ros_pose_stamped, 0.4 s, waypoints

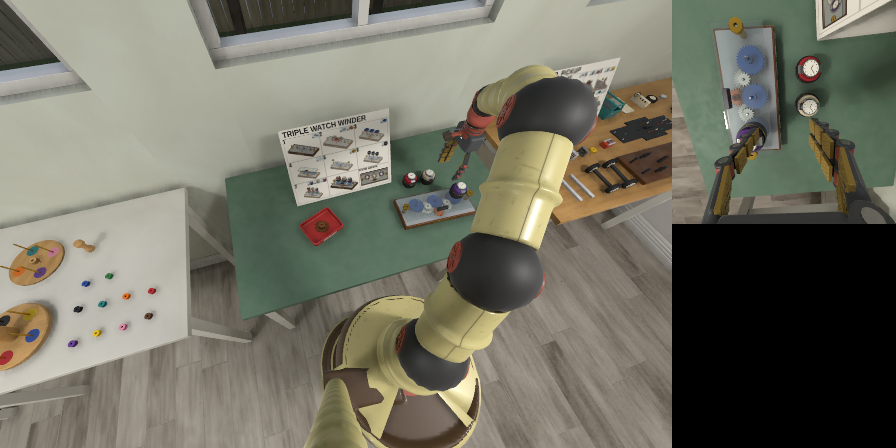R 635 -307 151, -1 0 -100, 99 14 -1, 80. Base. Camera 44 181 887, 47 -4 -88, -9 -100 0
pose: {position: {x: 0.6348, y: -0.3069, z: 0.1513}, orientation: {x: -0.655, y: -0.756, z: 0.003, w: 0.001}}
gripper: {position: 0.0800}
base: {forward: 0.0000, left: 0.0000, turn_left: 0.000}

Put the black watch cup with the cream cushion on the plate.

pose: {position: {x: 0.6791, y: -0.2810, z: 0.1296}, orientation: {x: -0.655, y: -0.756, z: 0.001, w: 0.000}}
